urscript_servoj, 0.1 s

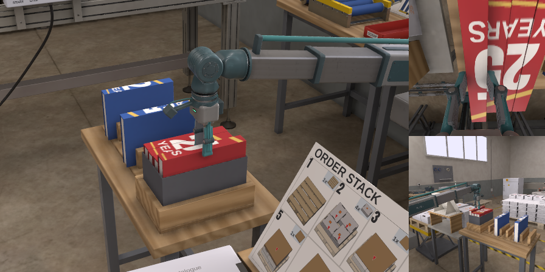R joints 5 98 176 172 0 -98 -5, 848 -76 200, 1 -1 -100, -1 -100 1, 34. Torso joints 614. Camera 1401 1028 935, -39 -78 -50, -90 45 1
servoj([0.0932, 1.7144, 0.176, 0.172, -0.0080, -1.7044, -0.0880])
rq_move(165)
set_torso([0.614])

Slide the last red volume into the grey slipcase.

servoj([0.0947, 1.7016, 0.175, 0.171, -0.0030, -1.6919, -0.0891])
rq_move(168)
